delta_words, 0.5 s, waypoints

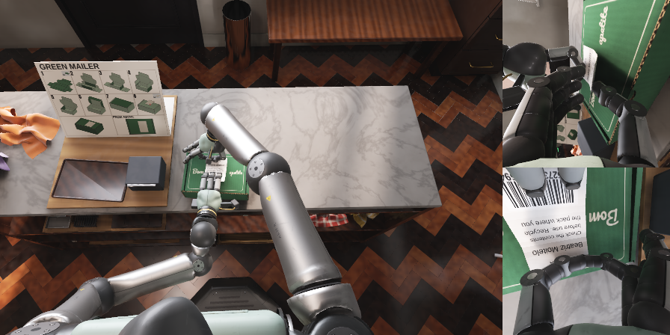R -154 1011 472, -27 95 -15, -96 -26 8, 0, tips 0 -8 128, 23 77 145, 0 3 130, -23 87 142. L -124 975 381, 3 42 91, -2 91 -42, 13, tips 0 17 145, 23 -10 146, 0 -14 147, -23 -9 146. Base. Camera 1940, 1 92 40, 100 -1 0

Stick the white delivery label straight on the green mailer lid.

R down 3 tipaway 0t500513491i500501500m500479483r500503499 L right 0 tipaway 0 open 33t500521498i500485500m500489499r500485500 B500500500
